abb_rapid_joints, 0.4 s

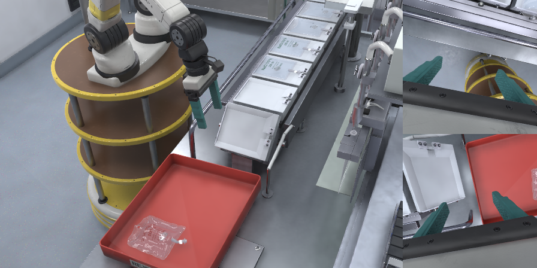R joints 20 20 -2 96 -5 49 -19, 602 -375 241, 20 -1 -98, -1 -100 1, 90. L joints 10 2 -11 109 -9 66 -18, 448 342 308, 0 0 -100, 0 -100 0, 110. Camera 1103 -1305 1071, -38 66 -65, 89 46 -6
T_ROB_R: MoveAbsJ [19.6,20.2,-2.2,96.1,-5.1,49.5,-19.3], vmax, fine, tool0;
T_ROB_R: g_MoveTo 90.1;
T_ROB_L: MoveAbsJ [10.3,2.1,-11.2,109.0,-9.0,65.8,-18.0], vmax, fine, tool0;
T_ROB_L: g_MoveTo 110.0;

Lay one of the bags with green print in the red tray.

T_ROB_R: MoveAbsJ [8.7,18.6,-1.1,98.3,-8.5,50.8,-5.5], vmax, fine, tool0;
T_ROB_L: MoveAbsJ [10.3,2.1,-11.2,109.0,-8.9,65.8,-18.0], vmax, fine, tool0;
